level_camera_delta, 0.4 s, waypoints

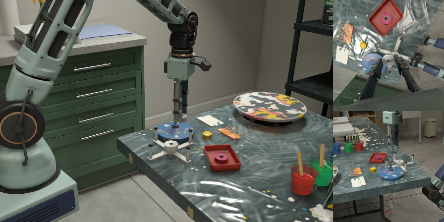R 47 459 1031, 0 100 0, -34 0 -94, 41. Camera 592, 0 40 91, 100 -1 0

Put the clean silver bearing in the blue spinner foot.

R489482596500500500491
